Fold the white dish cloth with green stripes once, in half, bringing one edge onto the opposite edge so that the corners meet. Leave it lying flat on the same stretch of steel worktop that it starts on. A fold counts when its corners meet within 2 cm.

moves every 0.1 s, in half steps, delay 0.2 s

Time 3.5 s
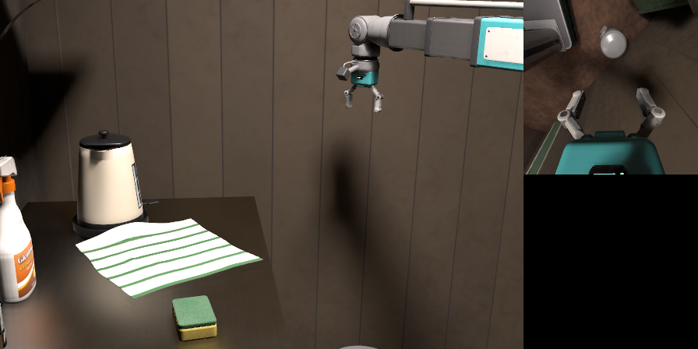C518 R564583630500600500424501565070e577535609

hold
R484500486500504500500
R462500465500510500494
R436500440500514500500
R417500423500518500492
R407500415500522500500
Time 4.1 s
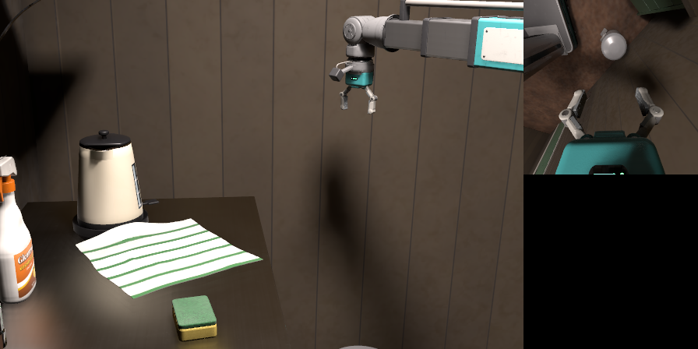C518 R558583624501600500427501568065e574535606

R404500414500522500495
R404500412499522502500
R406500411499522502495
R406500413500522500500
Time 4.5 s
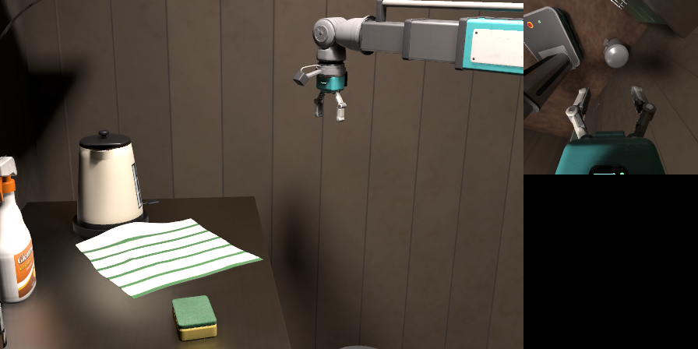C518 R538583606501600500439501579056e558535590

R404500414500522500495
R404500414499522502500
R406500413499522502495
R407500415498522501500
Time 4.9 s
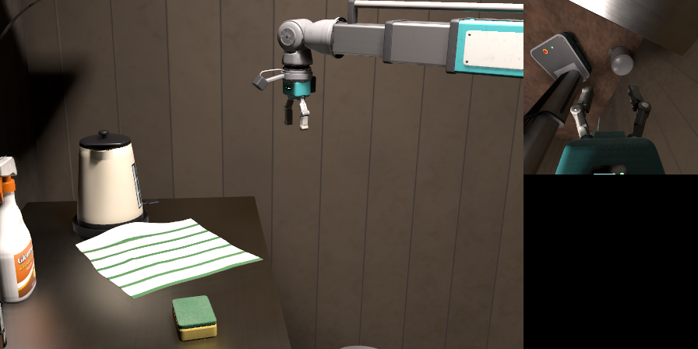C518 R517583587501600500453500588049e540535574

R404500414498522501495
R404500414498522501500
R404500414500524500495
R407500415500522500500
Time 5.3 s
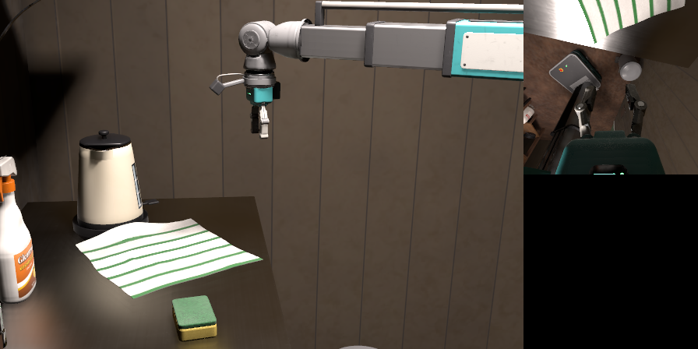C518 R496583568501600500469500595041e521535558

R404500414499522502495
R404500414499522502500
R406500413498522501495
R406500413498522501500
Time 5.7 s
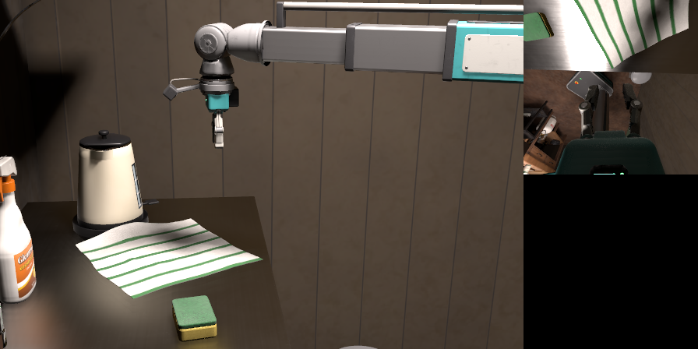C518 R476583549500600500485500599034e501535542

R404500414500522500495
R404500414500522500500
R406500413499522502497
R420500426499520502500
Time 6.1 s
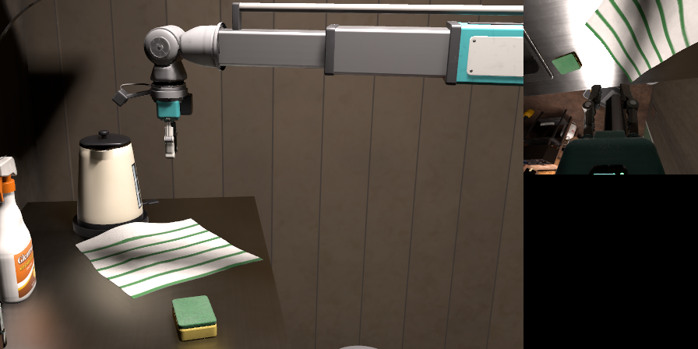C518 R455583530501600500502500600026e481535526

R439500444500514500500
R464500466500508500500
R486500487
hold
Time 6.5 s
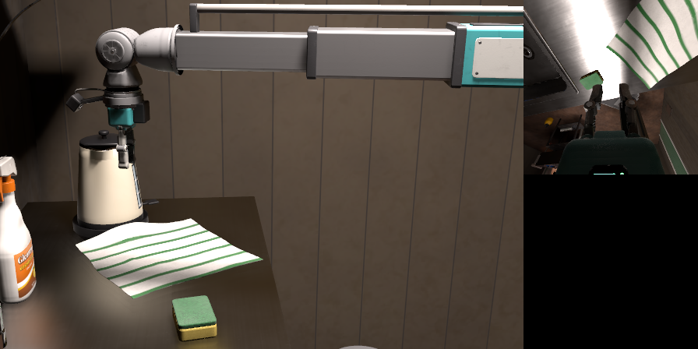C518 R439583515500600500515499599024e464535512

hold
hold
R500502500
R501510502e501510502
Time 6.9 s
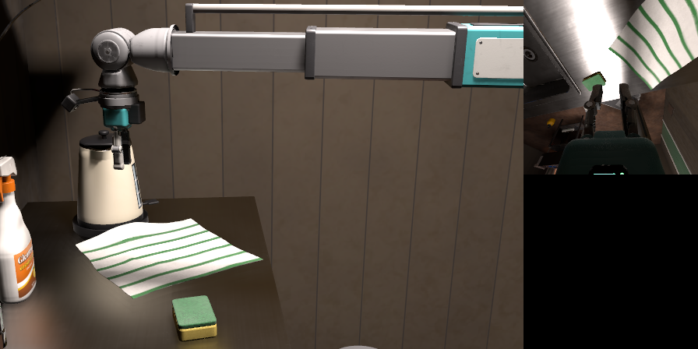C518 R438583514500600500516500599024e463535511

R500520500e501520502
R500530500e500530500
R500538500e500538500
R500546500e500542500
